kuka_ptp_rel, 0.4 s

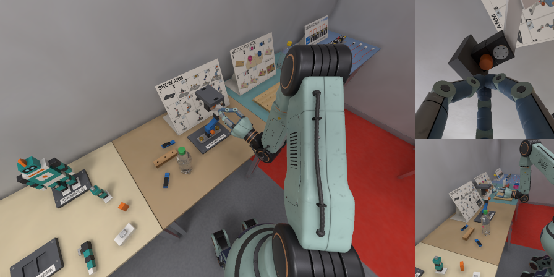R joints 23 45 131 130 103 61, 500 -24 273, 88 45 14, -34 81 -48, 0, tips 0 -7 146, 5 3 147, -6 3 147. Torso joints 262. Base. Camera 42 188 780, 55 -18 -82, -30 -95 0

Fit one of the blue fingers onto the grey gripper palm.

PTP_REL {A1 0.97, A2 -1.56, A3 0.98, A4 -2.78, A5 0.43, A6 1.05}
GRIP(2.3)
SET_thumb({thumb_x 0.0, thumb_y -22.5, thumb_z 9.6})
SET_index({index_x 24.5, index_y 13.4, index_z 13.9})
SET_middle({middle_x -26.1, middle_y 13.5, middle_z 14.6})
